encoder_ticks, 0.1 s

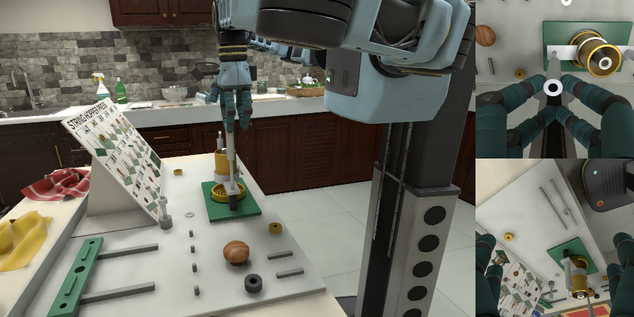R joints 89 88 -75 126 -74 88 60, 379 -295 249, 9 24 -97, -94 35 0, 112, tips 18 -66 131, 19 66 131, -19 66 131, -19 -66 131. L joints 99 35 -86 117 -79 94 2, 376 72 240, 0 0 -100, 16 -99 0, 12, tips 19 12 131, 19 -16 131, -19 -4 130, -19 7 130. Torso joints 753. Base. Camera 398 680 377, -3 -94 -34, -100 5 -4
3065,3054,1192,3480,1206,3055,2727,112,18,-66,131,19,66,131,-19,66,131,-19,-66,131,3178,2444,1065,3378,1148,3122,2073,12,19,12,131,19,-16,131,-19,-4,130,-19,7,130,753,0,0,2048

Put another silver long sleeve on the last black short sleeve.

3065,3054,1192,3480,1206,3055,2727,112,18,-66,131,19,66,131,-19,66,131,-19,-66,131,3170,2448,1058,3384,1137,3114,2074,0,19,3,127,19,2,124,-19,9,123,-19,-7,124,753,0,0,2048
